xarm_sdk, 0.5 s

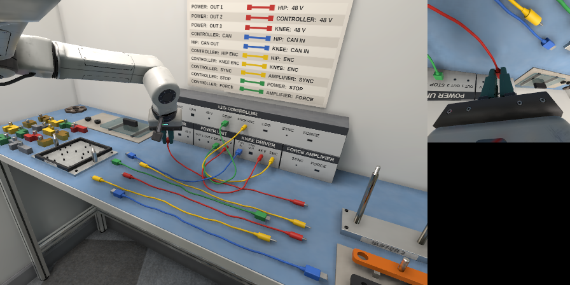R 792 250 69, 42 28 -86, -55 84 0, 11. Base. Camera 218 -197 407, 81 39 -44, 46 -89 4
arm.set_servo_cartesian([792.4, 249.7, 68.9, 180.0, 30.1, -146.7])
arm.set_gripper_position(101)
base.move(0.0, 0.0, 0.0)

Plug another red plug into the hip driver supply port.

arm.set_servo_cartesian([838.8, 247.2, 49.5, 180.1, 30.0, -167.7])
arm.set_gripper_position(0)
